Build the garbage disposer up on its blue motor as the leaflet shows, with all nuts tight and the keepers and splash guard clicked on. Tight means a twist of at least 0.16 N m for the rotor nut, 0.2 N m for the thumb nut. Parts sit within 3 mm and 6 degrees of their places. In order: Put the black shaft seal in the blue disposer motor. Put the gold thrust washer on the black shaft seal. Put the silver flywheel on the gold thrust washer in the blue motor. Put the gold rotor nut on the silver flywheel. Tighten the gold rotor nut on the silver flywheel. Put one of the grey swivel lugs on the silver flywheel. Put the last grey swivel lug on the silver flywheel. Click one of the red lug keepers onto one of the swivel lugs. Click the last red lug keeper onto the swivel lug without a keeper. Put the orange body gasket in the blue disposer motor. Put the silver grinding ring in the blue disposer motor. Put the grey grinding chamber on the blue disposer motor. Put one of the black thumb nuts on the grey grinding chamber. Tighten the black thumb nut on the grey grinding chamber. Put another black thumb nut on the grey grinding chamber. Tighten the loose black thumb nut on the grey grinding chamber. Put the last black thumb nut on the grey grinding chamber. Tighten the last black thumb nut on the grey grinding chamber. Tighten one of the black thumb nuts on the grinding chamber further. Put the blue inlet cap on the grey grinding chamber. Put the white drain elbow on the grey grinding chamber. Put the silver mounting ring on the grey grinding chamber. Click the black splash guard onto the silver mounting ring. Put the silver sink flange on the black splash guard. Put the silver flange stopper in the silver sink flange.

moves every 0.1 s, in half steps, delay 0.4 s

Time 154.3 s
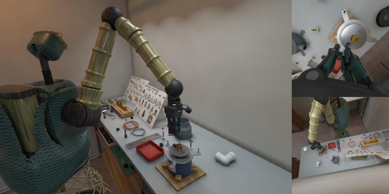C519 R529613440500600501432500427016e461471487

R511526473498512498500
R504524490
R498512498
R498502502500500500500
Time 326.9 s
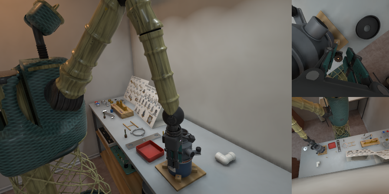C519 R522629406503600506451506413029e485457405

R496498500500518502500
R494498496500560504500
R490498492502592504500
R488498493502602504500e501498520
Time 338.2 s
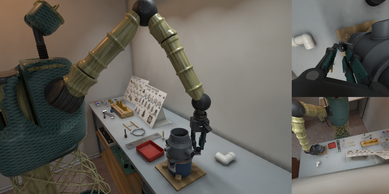C519 R555629435496600501401496512024e498470459

R503498486494598500500
R503498488494598500500
R502500490492598502500
R500500490492596502500
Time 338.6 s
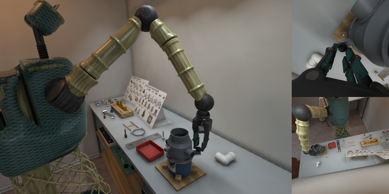C519 R558629433496600501432496574026e499476473

R500500492494590500500
R498500496498558498500
hold
hold
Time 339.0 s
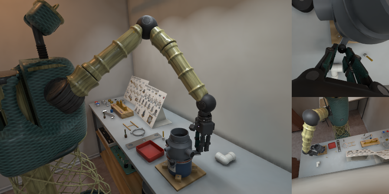C519 R559629430495600500490499599026e499483483

hold
R498500500498532500500
R496500498498558500500
R496498500498544500500
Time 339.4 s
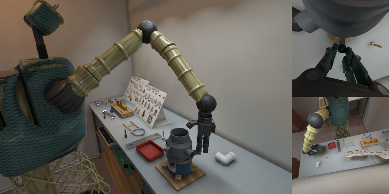C519 R559629429496600500523501597025e499489490

R498498502
hold
hold
R498500504500502500515
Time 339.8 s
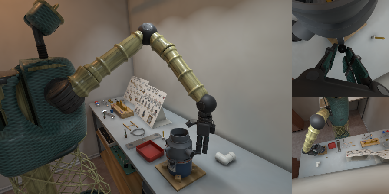C519 R559629428496600500548502588026e499492494

R500500504500502500509
hold
R498498500
hold
hold
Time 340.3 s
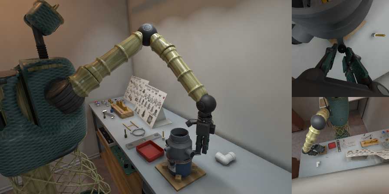C519 R558629428496600499549502587032e499492494

hold
R502484500
R506464498
R508436498
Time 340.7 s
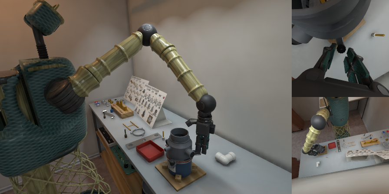C519 R558629428496600500550502587034e499492494

R506416500e469466512
R502420504e467468514
R500436504e474476509
hold
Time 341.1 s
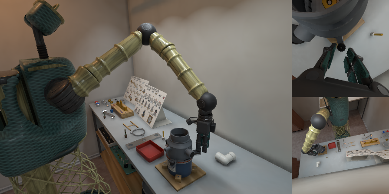C519 R559624427496600500550503587034e496488495

R500498500
hold
hold
hold
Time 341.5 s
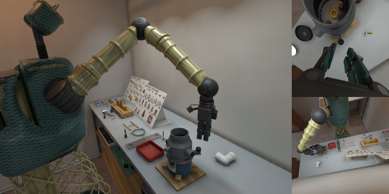C519 R560608428496600500550502587034e491483497

hold
hold
R500500502 B500500504
B500500516
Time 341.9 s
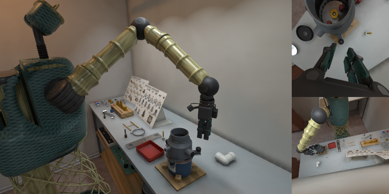C519 R560609428496600500550502587034e491483497

B500500534
R498498508 B500500549
B500500559
R498500504 B500500563
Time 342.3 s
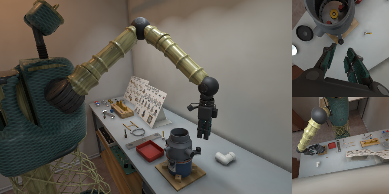C519 R560609430496600500549502587034e490483500

B500500560
B500500551
B500500538
R500498496 B500500521
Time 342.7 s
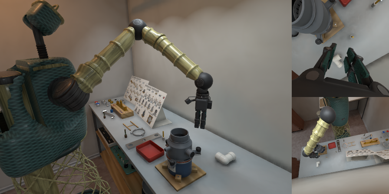C519 R563609463496600499535502594034e482483523

hold
R500500494
hold
hold
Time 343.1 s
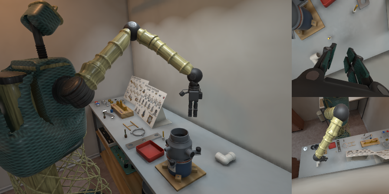C519 R561609492496600498521503598034e474484537

R494500504500498500505
R475504517500482502500
R450508538500464504500
R425508560500448504497
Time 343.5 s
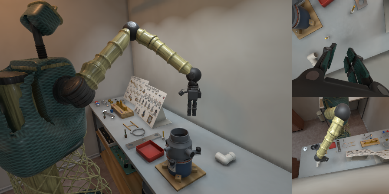C519 R561610492496600498521502598034e474483537

R407510574500436506500
R402510581498432506500
R404510581498432508500
R404512583498432508500e419484524
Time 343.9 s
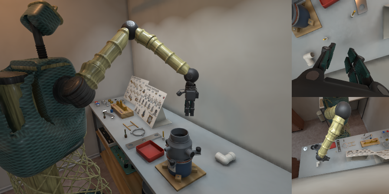C519 R556611496495600498508502600039e471481538

R404514581496432508500e428476509
R404514581496432506500e447458484
R406514579496432506500e461452472
R406514577496432506500e467456472
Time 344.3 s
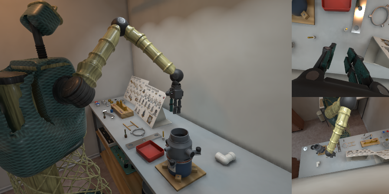C519 R533614515492599493453503588036e450474543

R404512581494432504500e469464473
R404510583494432504500e471470477
R406508581494432504500e471478485
R408510580494434502500e477482487
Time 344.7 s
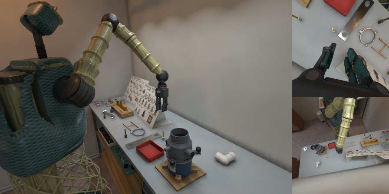C519 R512617532494599485415503553036e439465540

R406512583494434500500e480488493
R406512583494432500500e484492497
R406510579494432500500e492496498
R404512579494432500500e498500500
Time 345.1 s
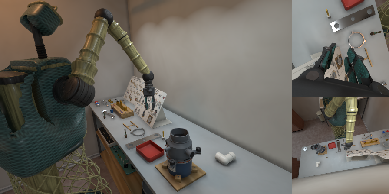C519 R491619550502598479400502502036e431461537

R404514581496432498500e502506506
R406514579496432498500e505512512
R406514577496432496500e497516516
R404514577496432496500e501520520
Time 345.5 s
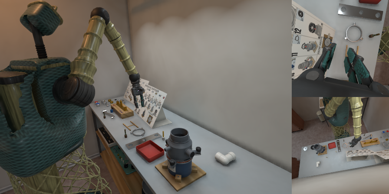C519 R470622568514596477412502452036e427460537

R402514581498432496500e503526526
R406516583500432496500e501532530
R406518585500432494500e518542533
R408518580500432494500e540550534
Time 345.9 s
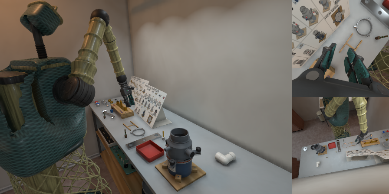C519 R449625586527595484448501414036e426464541

R410518578500432494500e542554534
R412520578502432494500e548566538
R410522580504432494500e548574540
R410522582504430494500e526570541
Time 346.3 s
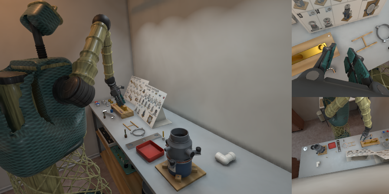C519 R430628602535594497491500400036e428470546

R412524578504432494500e520572539
R429532561504444496500e510564534
R454540542504458498500e513560527
R477540521504476500500e527558521
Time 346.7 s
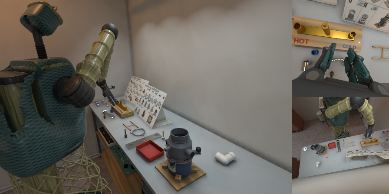C519 R410632619536592516542500409036e438484554

R494534504e523544513
R500522498
hold
hold
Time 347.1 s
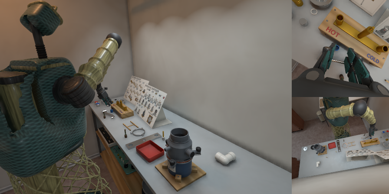C519 R393639634529590533577499436036e442501563

hold
hold
hold
hold
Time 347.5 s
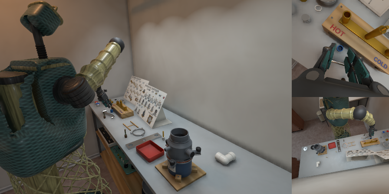C519 R393643634528590534577500437036e443504564

R506538506
R509574512e513568523
R506572510e533582520
R504546504e527556511
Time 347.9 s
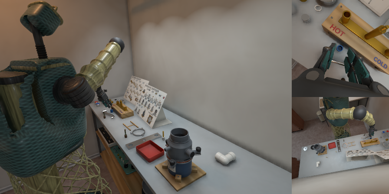C519 R393643634528590534577500437036e443504564

R502526498
R498514498
R498508500
hold
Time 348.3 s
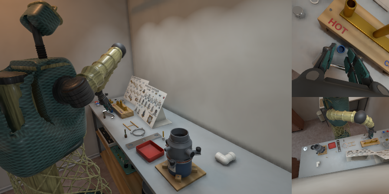C519 R394655636528590534577500437036e447518568

hold
R500498498500500500481
R500500500
hold
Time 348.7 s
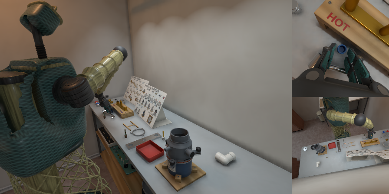C519 R394658636528590534577500437036e447520569

hold
hold
hold
R500484500
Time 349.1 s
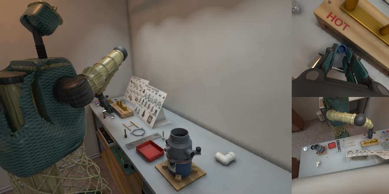C519 R394658636528590534577500437025e447519568

R500462500
R500432500e513454481
R502412496496500502500e525444473
R513406473486504511500e554440457
R524416447475508521500e590458446
